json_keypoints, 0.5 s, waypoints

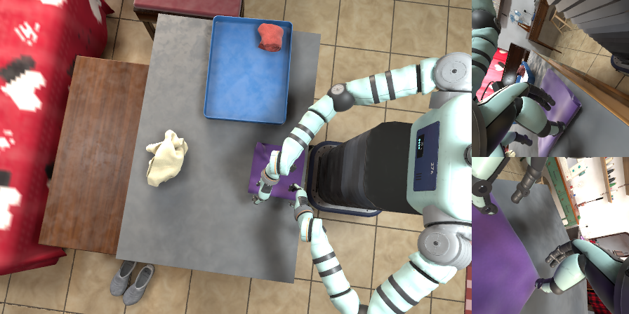R 541 149 847, 34 -1 -94, 4 100 0, 34, tips 13 16 104, 18 63 106, 3 63 105. L 412 153 846, 34 -2 -94, 3 100 -1, 33, tips 13 -16 105, 18 -63 105, 4 -62 105. Base. Camera 616 173 2034, 2 -12 -99, -99 -13 0
{"right": {"points": [500.3, 150.4, 959.6, 539.9, 122.1, 846.7, 542.1, 175.7, 846.8], "thumb": [12.7, 16.3, 104.3], "index": [17.6, 62.7, 105.7], "middle": [3.5, 62.6, 105.1]}, "left": {"points": [371.5, 155.2, 959.1, 413.2, 179.9, 846.2, 411.5, 126.5, 846.5], "thumb": [12.7, -16.3, 104.5], "index": [17.9, -62.6, 105.4], "middle": [3.7, -62.2, 105.4]}, "base": [0.0, 0.0, 0.000]}

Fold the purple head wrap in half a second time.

{"right": {"points": [500.1, 149.5, 954.3, 539.6, 124.8, 841.1, 541.6, 173.0, 841.5], "thumb": [12.7, 18.4, 104.3], "index": [17.6, 59.4, 105.7], "middle": [3.5, 60.6, 105.1]}, "left": {"points": [369.8, 155.1, 952.8, 411.5, 176.6, 839.9, 410.0, 129.6, 840.2], "thumb": [12.7, -19.5, 104.5], "index": [17.9, -60.5, 105.4], "middle": [3.7, -60.1, 105.4]}, "base": [0.0, -0.2, 0.000]}
